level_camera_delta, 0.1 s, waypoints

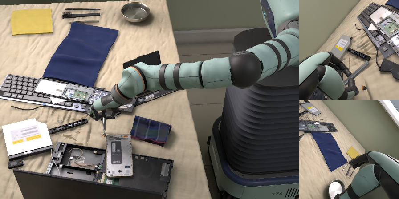R 100 880 1470, 0 100 0, -99 0 -11, 81, tips 13 -10 103, 18 89 104, 3 90 105. L -98 1113 984, -1 100 0, 99 1 12, 0, tips 14 -29 90, 16 -46 91, 5 -38 53. Camera 1171, 2 72 69, 100 -3 0

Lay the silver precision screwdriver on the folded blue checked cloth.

R500500500500500500500 L537500502500473499499t501494498i501506498m500500500
